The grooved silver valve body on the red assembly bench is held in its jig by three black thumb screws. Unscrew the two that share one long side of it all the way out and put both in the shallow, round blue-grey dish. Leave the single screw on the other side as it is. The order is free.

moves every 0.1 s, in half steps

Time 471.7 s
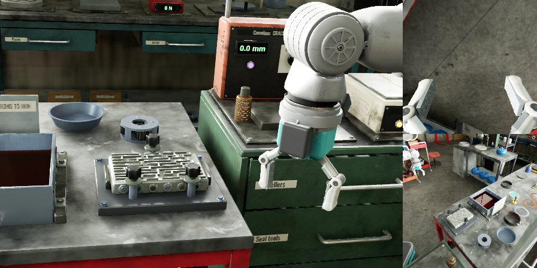C522 R537573394500600500585500447070e561524401

hold
R495500515500514500500
R488500539500536500500
R480500572500554500500
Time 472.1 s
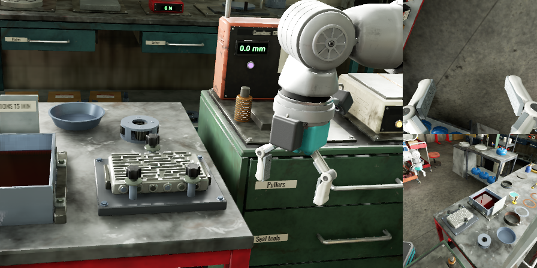C522 R535573400500600500574500433070e559524404

R471500600500562500500
R465500615500566500500
R465500618500566500500
R465500618500564500500
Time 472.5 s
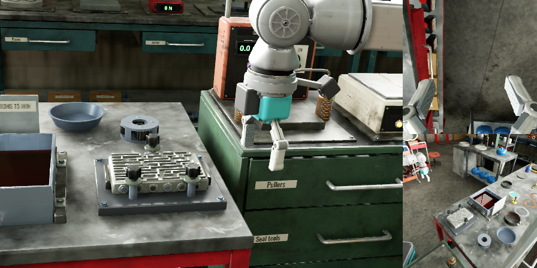C522 R528573424501600499533499406070e553524424

R465500618501564502500
R465500618503564501500
R465500618502564499500
R463500619502562499500
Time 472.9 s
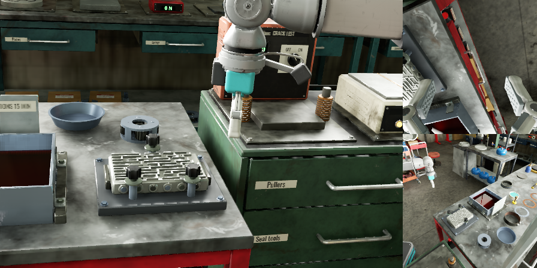C522 R520573450501600499486500401070e546524446

R465500618500562500500
R465500618501562502500
R465500618503560501500
R465500618502560499500
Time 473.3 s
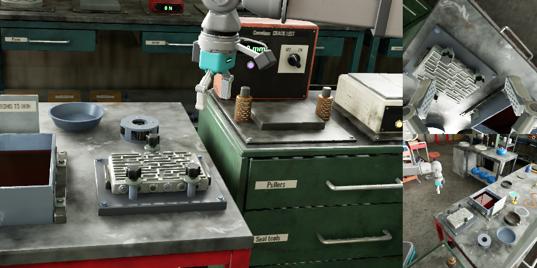C522 R512573476500600500443500418070e537524468

R465500615500560500500
R470500603500558500500
R476500579502552499500
R485500546503538501500
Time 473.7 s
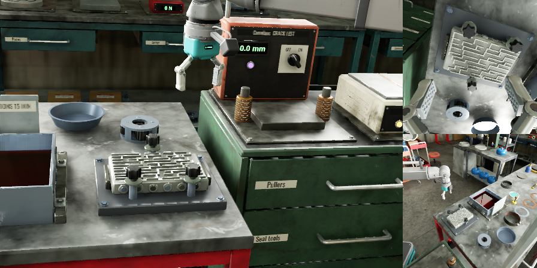C522 R506573496501600500415500448070e530524488

R494500517
hold
hold
R501500497500506500489
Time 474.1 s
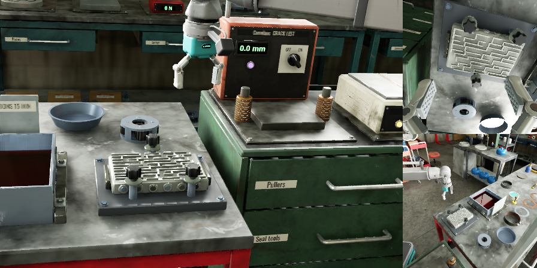C522 R506573497500600500413500451070e530524490

R501500497500540500500
R501500497500574500500
R501500497500590500500
R502500496498596501500
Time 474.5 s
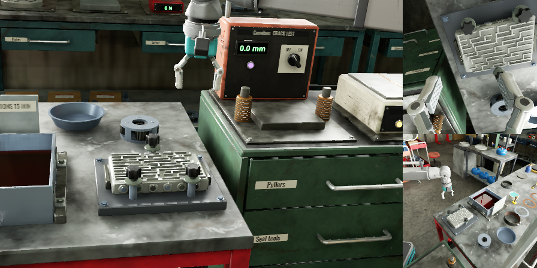C522 R506573496500600500400500504059e530524489

R504500495498596501500
R504500495500594500500
R501500495500594500500
R501500495500596500500
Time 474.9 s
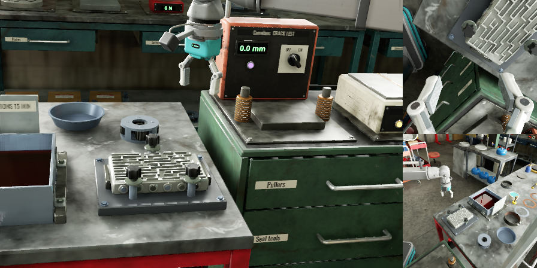C522 R507573495500600500427500568059e531524488

R502500496500596500500
R502500496500594500500
R501500497500574500500
R500500500500536500500
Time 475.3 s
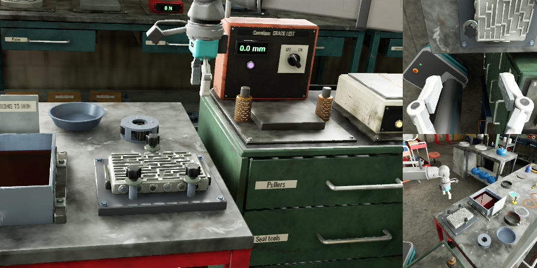C522 R507573495500600500477500597059e531524488

hold
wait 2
R500502500
R500510500e500512500
R500522500e500524500
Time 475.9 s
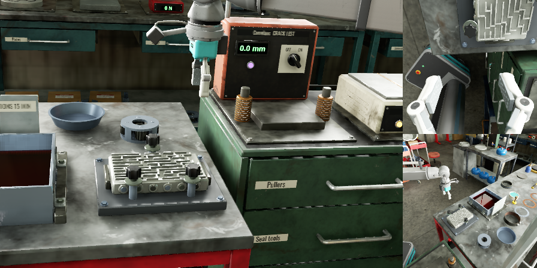C522 R507574495500600500478500598059e531525488

R500536500e500534500
R500546500e500542500
R500556500e500544500
R500556500e500544500
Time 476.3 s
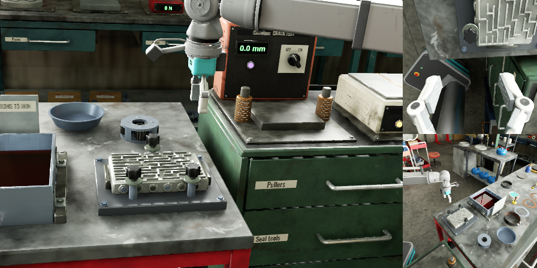C522 R507583495500600500478500598059e531534488

R500558500e500544500
R500556500e500544500
R499558498e500544500
R499556498e500544500
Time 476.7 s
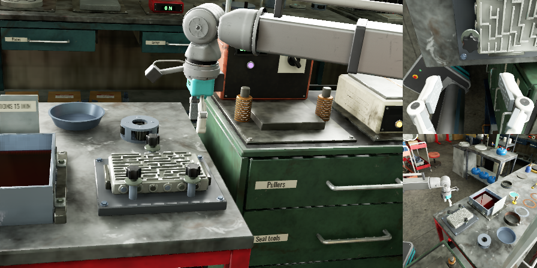C522 R507593495500600500478500598059e531544488

R500558500e500544500
R500556500e501544502
R500556500e501544502
R500558500e500544500
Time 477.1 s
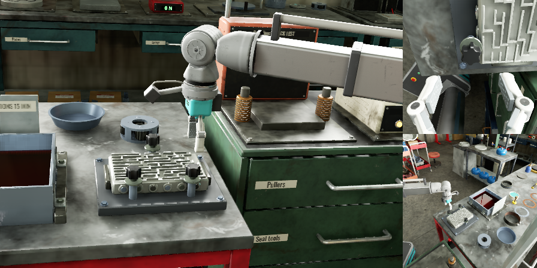C522 R507603495500600500478500598059e531554488

R500556500e500544500
R500558500e500544500
R500554500e500544500
R500544500e500544500
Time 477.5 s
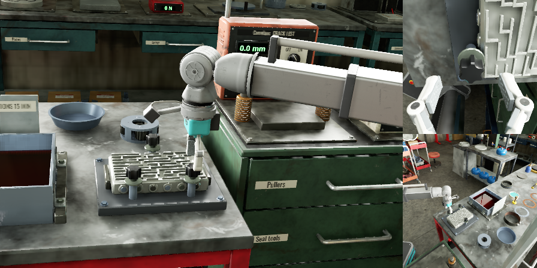C522 R507613495500600500478500598059e531564488

R500530500e501530502
hold
hold
hold
